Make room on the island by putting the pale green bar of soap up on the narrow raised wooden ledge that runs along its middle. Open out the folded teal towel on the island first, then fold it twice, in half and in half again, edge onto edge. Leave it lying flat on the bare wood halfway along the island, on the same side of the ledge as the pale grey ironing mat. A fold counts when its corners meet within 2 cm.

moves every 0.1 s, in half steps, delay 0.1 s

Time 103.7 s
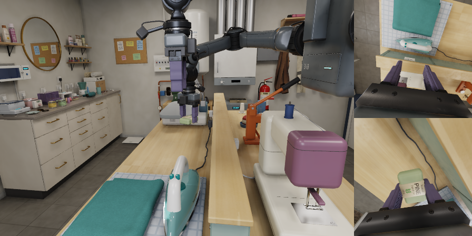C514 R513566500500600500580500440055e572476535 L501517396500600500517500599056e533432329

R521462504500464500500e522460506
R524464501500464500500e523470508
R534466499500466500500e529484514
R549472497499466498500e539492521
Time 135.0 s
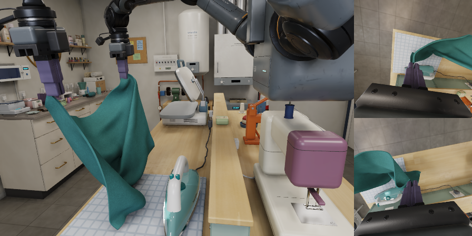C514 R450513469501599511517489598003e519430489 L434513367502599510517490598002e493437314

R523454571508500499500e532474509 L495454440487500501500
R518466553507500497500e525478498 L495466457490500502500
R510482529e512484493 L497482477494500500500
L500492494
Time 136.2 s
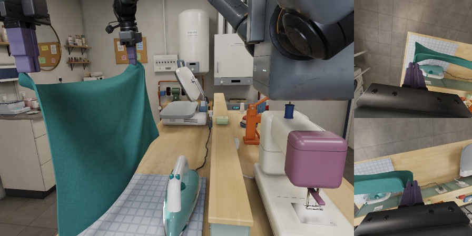C514 R455501486503598517516483597003e526423490 L433502353500600500517500599002e499428317

hold
hold
hold
hold
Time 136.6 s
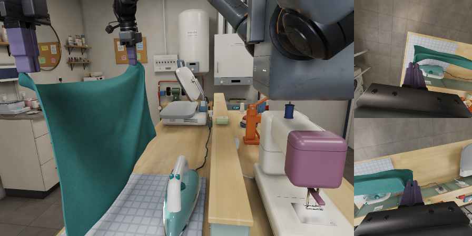C514 R455502486503598517516482597003e526423490 L433502353500600500517500599002e499428317

hold
hold
hold
hold
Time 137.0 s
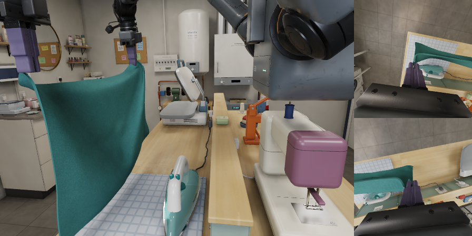C514 R455502486503598517516482597003e526423490 L433502353500600500517500599002e499428317

hold
hold
hold
hold
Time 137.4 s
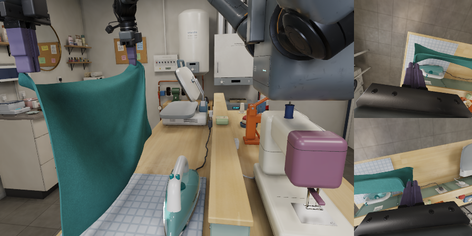C514 R455502486503598517516482597003e526423490 L433502353500600500517500599002e499428317

hold
hold
hold
hold
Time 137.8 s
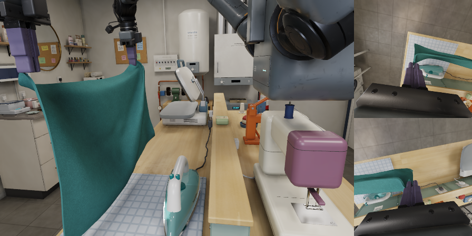C514 R455502486503598517516482597003e526423490 L433502353500600500517500599002e499428317

hold
hold
hold
hold
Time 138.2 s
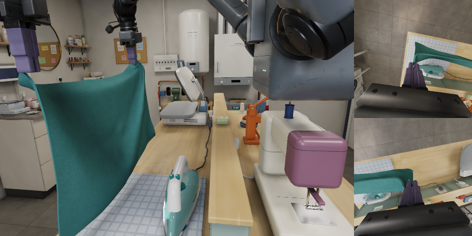C514 R455502486503598517516482597003e526423490 L433502353500600500517500599002e499428317

hold
hold
hold
hold
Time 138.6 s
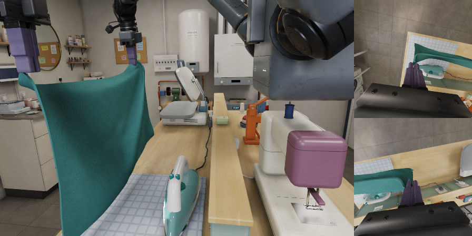C514 R455502486503598517516482597003e526423490 L433502353500600500517500599002e499428317

hold
hold
hold
hold
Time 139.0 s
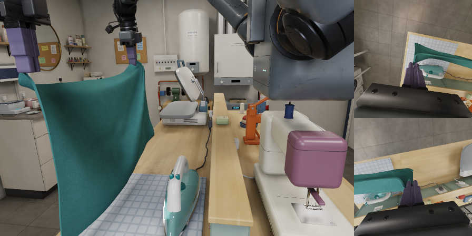C514 R455502486503598517516482597003e526423490 L433502353500600500517500599002e499428317

hold
B499499500
B499494500
B500486500
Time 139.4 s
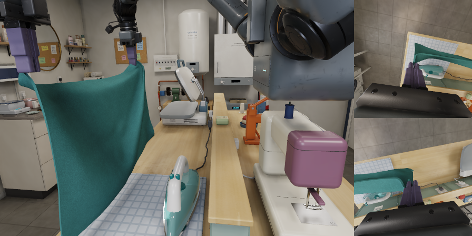C514 R455502486503598517516482597003e526423490 L433502353500600500517500599002e499428317

B500477500
B500468500
B500460500
B500454499
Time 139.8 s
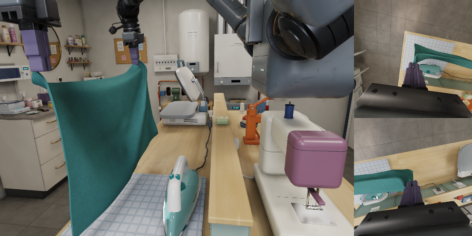C514 R457502495503598517516482597003e528423499 L435502362500600500517500599002e500428326

B500448499
B499442500
B499438500
B499435500
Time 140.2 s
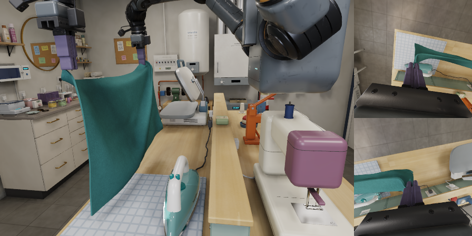C514 R461502518503598517516482597003e532423522 L438502385500600500517500599002e504428348

B500433500
B500431499
B500431499
B499432500
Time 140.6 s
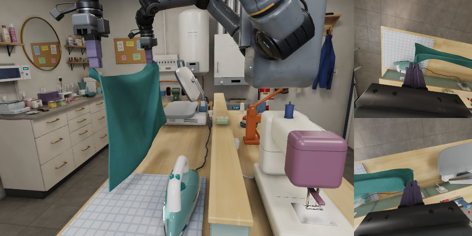C514 R466502547503598517517482597003e538423551 L444502415500600500517500599002e509428378

B499435500
B499439499
L499498498 B500443499
B500448500
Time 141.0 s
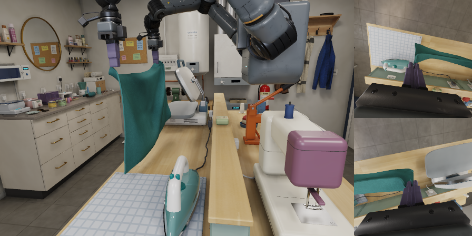C514 R472502576503598517517482597003e543423580 L449502444500600500517500598002e514428407

B500455500
B500462500
B500470500
B499478500
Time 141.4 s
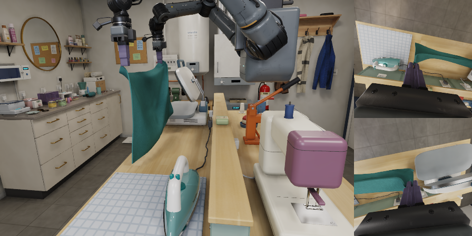C514 R476502596503598517517482597003e547423600 L452502464500600500517500598002e518428427

B499486500
hold
hold
hold
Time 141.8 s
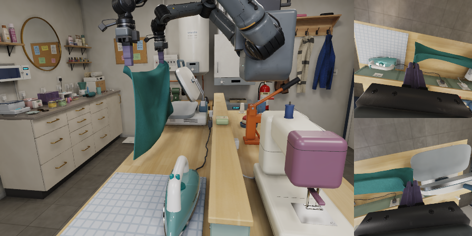C514 R477501603503598517517482597003e548423607 L454502471500600500517500598002e519428434

hold
hold
hold
R500500500
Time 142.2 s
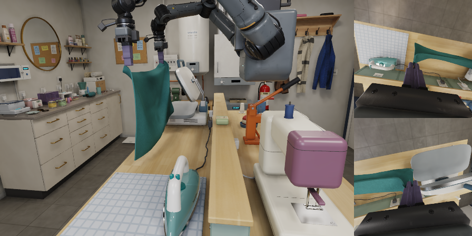C514 R477502603503598517517482597003e548423607 L454502470500600500517500598002e519428433

hold
hold
hold
hold
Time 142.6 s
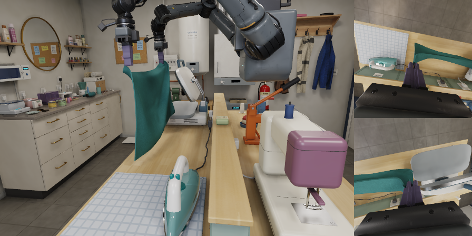C514 R477502603503598517517482597003e548423607 L454502470500600500517500598002e519428433

hold
hold
hold
hold
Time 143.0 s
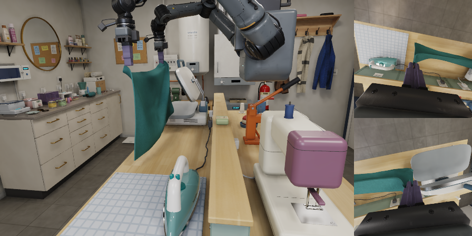C514 R477502603503598517517482597003e548423607 L454502470500600500517500598002e519428433

hold
hold
hold
hold
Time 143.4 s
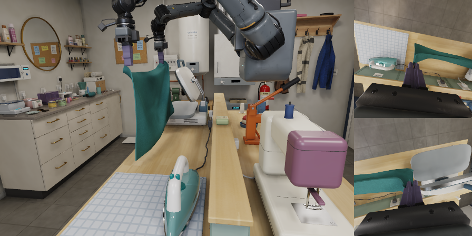C514 R477502603503598517517482597003e548423607 L454502470500600500517500598002e519428433

hold
hold
hold
hold
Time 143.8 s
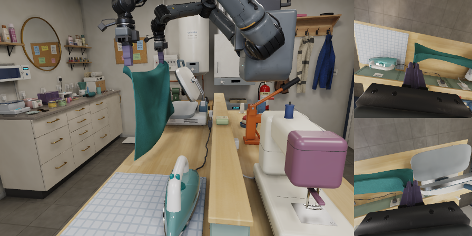C514 R477502603503598517517482597003e548423607 L454502470500600500517500598002e519428433

hold
R513506490499500498500 L516500481491500499500e513486501
R529514482500500496500 L537498463484500498500e528472499
R547516478501500491500 L559498459484500493500e534474488
R561516479500500489500e522488511 L574502463487498490500e532480478
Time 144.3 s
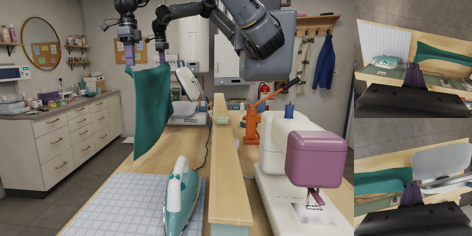C514 R480503601504598517517482597003e549423608 L457502466501600494517506598002e522425433

R570514486500502489500e530480509 L582502473488498487500e533484476
R572512490499502487500e529484512 L585502480492500486500e539476484
R571512493501500487500 L585504485494500485500e539478484
R568510492502500488500 L583502486495498487500e532488478
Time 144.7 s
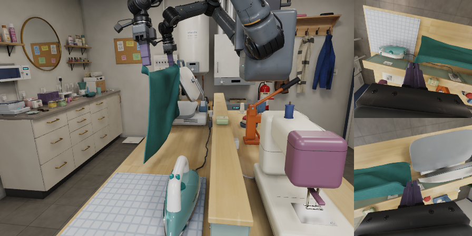C514 R494506597512598517516481597003e555420611 L475502460509599487518512598002e530420428

R566508492500502489500 L578502485495498487500e529494475
R564508493500502489500 L573502487497500486500
R558506494501500491500 L567502490497500488500
R553506493501500491500 L563500491496498491500
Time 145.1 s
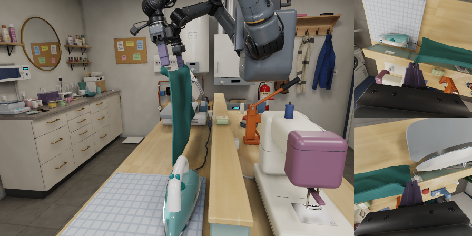C514 R509509595520597517515480597003e560419616 L492503456518597483519513597002e537419422

R551506492501500491500 L559500491496498491500e522498485
R549504493499500492500 L555500491498500490500e523494488
R549504493499500492500 L553502491498500490500e521494487
R547504494500500494500 L551502492498498490500e521496487
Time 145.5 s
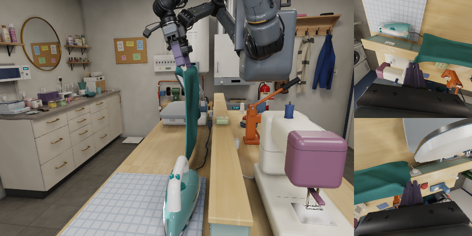C514 R520510593525595516514479597003e564420620 L505503454524595482519514597002e542419417

R543504495500502494500 L548500491499498492500e521498487
R537504496500502494500 L543500493499500492500e518498491
R523502497 L524500496
L508500499
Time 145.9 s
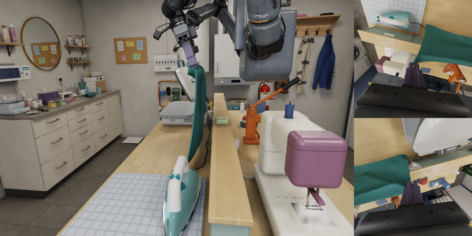C514 R530511592530594515514480597003e567420623 L516503452530593481519513597002e547418414

hold
hold
hold
hold
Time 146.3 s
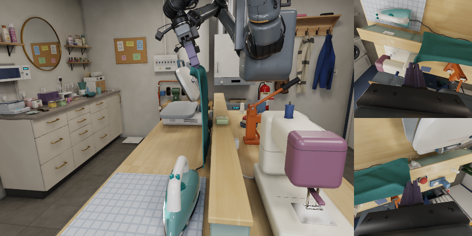C514 R531511591530594515514480597003e568420624 L517503452531593481519513597002e547418414

hold
R497500499
hold
hold
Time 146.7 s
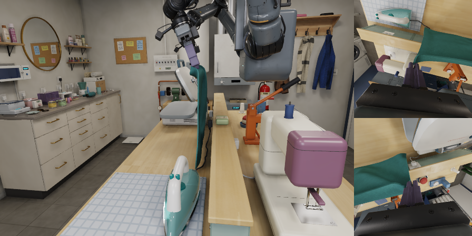C514 R531511591530594515514480597003e567420623 L517503452531593481519513597002e547418414

hold
hold
hold
hold
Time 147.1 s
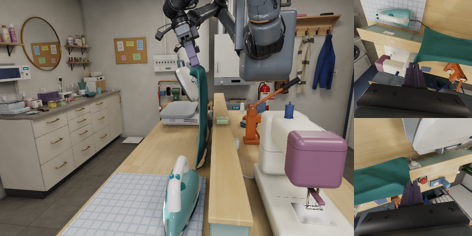C514 R531511591530594515514480597003e567420623 L517503452531593481519513597002e547418414

hold
hold
hold
hold
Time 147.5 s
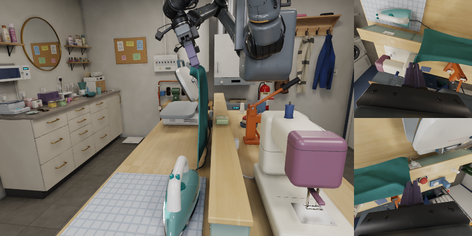C514 R531511591530594515514480597003e567420623 L517503452531593481519513597002e547418414

hold
hold
hold
hold
